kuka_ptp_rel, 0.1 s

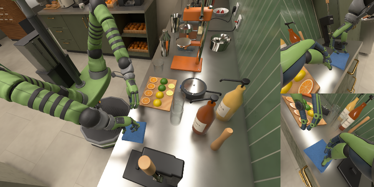R joints 29 12 21 111 3 29 -50, 581 -324 52, -2 -2 -100, 84 54 -3, 31, tips 15 21 147, 23 65 142, 6 69 142. L joints -35 33 -3 111 -50 -13 50, 563 -189 80, 4 -50 -87, -77 53 -34, 5, tips 15 -31 146, 23 -51 144, 6 -51 144. Torso joints 374. Camera 828 -546 707, -30 56 -77, 94 32 -14

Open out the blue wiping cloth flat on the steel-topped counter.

R: PTP_REL {A1 1.72, A2 0.54, A3 1.04, A4 -1.29, A5 1.42, A6 3.20, A7 -5.05}
R: GRIP(38.2)
R: SET_thumb({thumb_x 0.0, thumb_y -3.6, thumb_z -0.2})
L: PTP_REL {A1 0.16, A2 0.57, A3 0.45, A4 -0.27, A5 -0.03, A6 -0.34, A7 0.14}
L: GRIP(4.8)
